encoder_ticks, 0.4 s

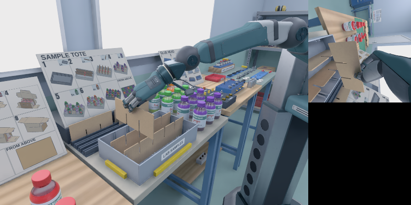R joints 83 56 53 16 -51, 138 -817 163, -42 -49 -77, 71 -70 6, 0, tips 15 42 124, 20 53 125, 3 53 125. Torso joints 610. Base. Camera 710 -809 412, -92 10 -37, 10 99 3
2997,2679,2655,2232,1465,0,15,42,124,20,53,125,3,53,125,610,0,0,2048

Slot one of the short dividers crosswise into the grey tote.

2998,2680,2655,2232,1464,0,18,70,109,20,32,114,5,44,120,610,-33,-1,2070
